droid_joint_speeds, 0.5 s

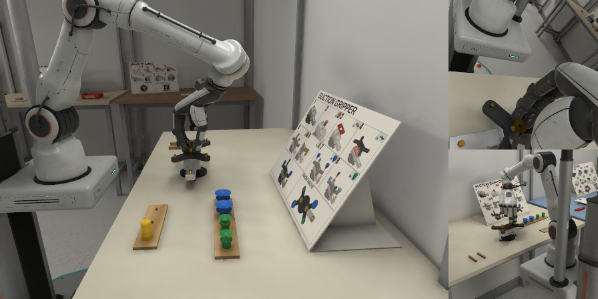R joints 11 22 93 -26 122 164, 487 -39 957, -1 -1 -100, -78 62 0, 17, tips 21 48 176, 34 86 178, 8 86 177, -14 60 80, -31 59 72. Torso joints 455. Base. Camera 559 -977 1253, 3 95 -31, 100 -4 -2

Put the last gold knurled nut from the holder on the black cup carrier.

[-0.01, 0.01, -0.01, -0.03, 0.02, -0.06, 0.82, -0.001, -0.019, 0.002, 0.001, 0.017, 0.002, 0.000, 0.014, 0.001, 0.001, -0.003, 0.004, -0.002, 0.000, 0.003, 0.000, 0.000, 0.000, 0.000]
